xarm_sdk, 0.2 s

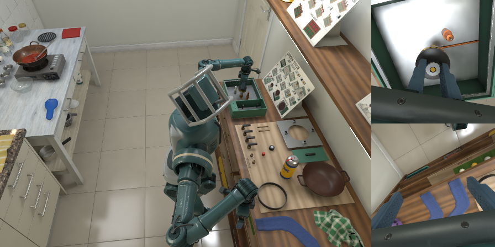R 271 -366 297, 0 0 -100, 0 100 0, 110. L 290 666 116, 0 0 -100, -15 -99 0, 24. Base. Camera 139 -852 1390, -12 65 -75, 99 16 -1
right.set_servo_cartesian([271.4, -365.5, 296.9, 180.0, 0.0, 180.0])
right.set_gripper_position(850)
left.set_servo_cartesian([290.4, 665.6, 116.0, 179.9, -0.2, -8.6])
left.set_gripper_position(185)
base.move(0.0, 0.0, 0.0)

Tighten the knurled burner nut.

right.set_servo_cartesian([270.7, -365.7, 296.9, 180.0, 0.0, 180.0])
left.set_servo_cartesian([288.3, 666.2, 116.9, 179.9, -0.2, -31.1])
left.set_gripper_position(0)
base.move(-0.1, 0.2, 0.0)
